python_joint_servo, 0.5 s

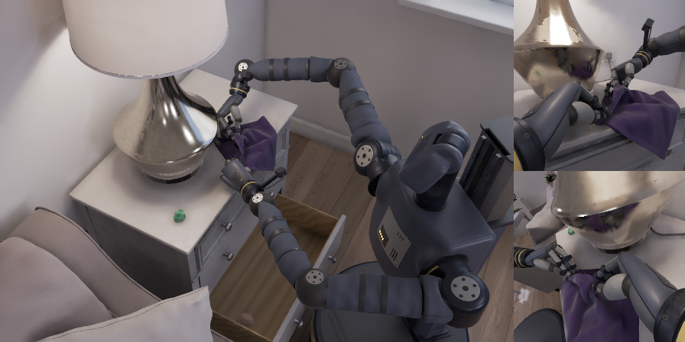R joints 34 102 -46 74 -22 75 160, 402 -534 778, -12 76 -63, 99 5 -13, 0, tips 18 43 123, 26 52 126, 6 46 124, -12 103 122, -22 42 51. L joints 84 -21 -98 65 20 -9 105, 420 -429 759, -20 -75 -63, -60 60 -52, 0, tips 14 -42 126, 25 -48 125, 6 -52 127, -10 -43 56, -22 -42 51. Torso joints 392. Camera 692 661 2007, -19 -63 -75, -96 28 1
right.servo_j([0.586, 1.781, -0.810, 1.288, -0.375, 1.301, 2.794])
right.gripper.move(0.000)
right.move_thumb(0.018, 0.043, 0.123)
right.move_index(0.026, 0.052, 0.126)
right.move_middle(0.006, 0.046, 0.124)
right.move_ring(-0.012, 0.103, 0.122)
right.move_little(-0.022, 0.042, 0.051)
left.servo_j([1.471, -0.361, -1.708, 1.141, 0.347, -0.155, 1.833])
left.gripper.move(0.000)
left.move_thumb(0.014, -0.042, 0.126)
left.move_index(0.025, -0.048, 0.125)
left.move_middle(0.006, -0.052, 0.127)
left.move_ring(-0.010, -0.043, 0.056)
left.move_little(-0.022, -0.042, 0.051)
torso.move(0.392)

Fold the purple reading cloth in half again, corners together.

right.servo_j([0.585, 1.776, -0.817, 1.285, -0.372, 1.297, 2.785])
right.move_thumb(0.020, 0.072, 0.108)
right.move_index(0.018, 0.033, 0.118)
right.move_middle(0.005, 0.034, 0.116)
right.move_ring(-0.016, 0.104, 0.122)
left.servo_j([1.468, -0.364, -1.712, 1.134, 0.346, -0.152, 1.831])
left.move_thumb(0.020, -0.080, 0.106)
left.move_index(0.018, -0.031, 0.116)
left.move_middle(0.004, -0.030, 0.114)
left.move_ring(-0.011, -0.042, 0.056)
left.move_little(-0.021, -0.041, 0.051)
